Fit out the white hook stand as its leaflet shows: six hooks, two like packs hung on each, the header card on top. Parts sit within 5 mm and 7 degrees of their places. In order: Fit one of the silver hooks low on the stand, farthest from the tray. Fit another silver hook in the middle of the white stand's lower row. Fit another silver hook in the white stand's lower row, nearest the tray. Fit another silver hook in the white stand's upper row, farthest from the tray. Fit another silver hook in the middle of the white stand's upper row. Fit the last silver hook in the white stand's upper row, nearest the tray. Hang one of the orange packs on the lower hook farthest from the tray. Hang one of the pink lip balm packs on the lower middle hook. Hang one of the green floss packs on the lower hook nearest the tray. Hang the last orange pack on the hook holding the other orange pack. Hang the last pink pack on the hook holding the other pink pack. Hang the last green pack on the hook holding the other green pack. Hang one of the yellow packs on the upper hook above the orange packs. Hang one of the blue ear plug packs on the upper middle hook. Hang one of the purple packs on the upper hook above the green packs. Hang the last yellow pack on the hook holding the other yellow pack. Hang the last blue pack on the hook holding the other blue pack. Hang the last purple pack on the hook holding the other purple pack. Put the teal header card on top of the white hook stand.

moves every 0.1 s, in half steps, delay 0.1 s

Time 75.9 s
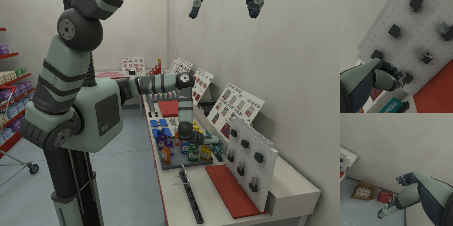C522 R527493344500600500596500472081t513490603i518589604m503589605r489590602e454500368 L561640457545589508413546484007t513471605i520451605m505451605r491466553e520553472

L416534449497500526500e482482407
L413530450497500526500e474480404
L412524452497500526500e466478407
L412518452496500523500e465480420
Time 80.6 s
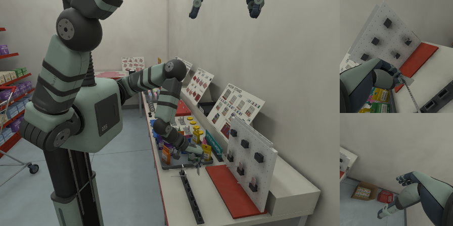C522 R527494344500600500596500472081t513490603i518589604m503589605r489590602e454500368 L539633430519598504403519483000t513466605i519454605m505455606r491464548e508532449

L564422465503502488500
L564420465502500489500
L564420465502500489500
L565420463502502489500
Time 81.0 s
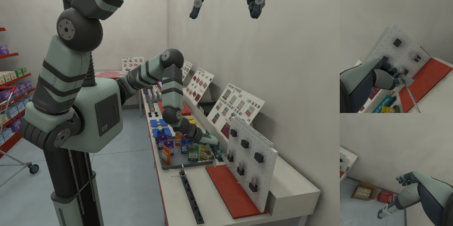C522 R527494344500600500596500472081t513490603i518589604m503589605r489590602e454500368 L553616423527596505405527483000t512467604i519454605m505455606r491464547e504524451

L567422464503502488500
L569428468503502488500
L572436472502502489500
L577456482501502491500
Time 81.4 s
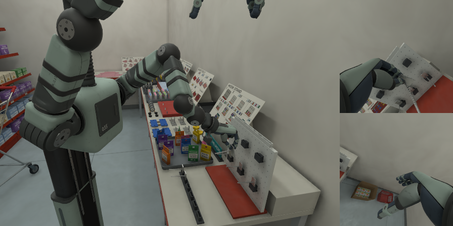C522 R527494344500600500596500472081t513490603i518589604m503589605r489590602e454500368 L569600415535594507408535485000t512467604i519454605m505455606r491464547e501521450

L578474492
L564492502
L547502506499500497500
L524504507
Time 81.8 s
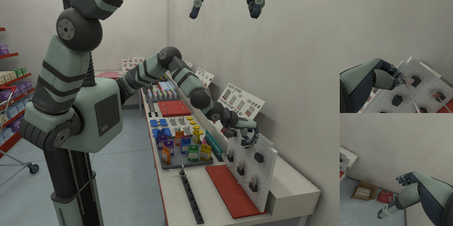C522 R527494344500600500596500472081t513490603i518589604m503589605r489590602e454500368 L584596414537593507409538486000t513467604i519454605m505455606r491464547e504526449

Lt500486495i499506498
hold
hold
hold
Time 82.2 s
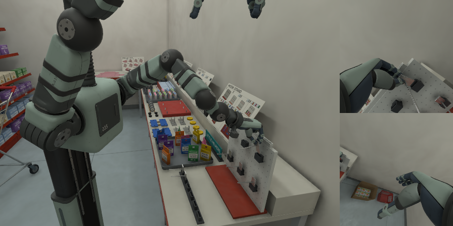C522 R527493344500600500596500472081t513490603i518589604m503589605r489590602e454500368 L586596414538592507409539486000t512467605i520454605m505455606r491464547e504527449

hold
hold
hold
L496500502
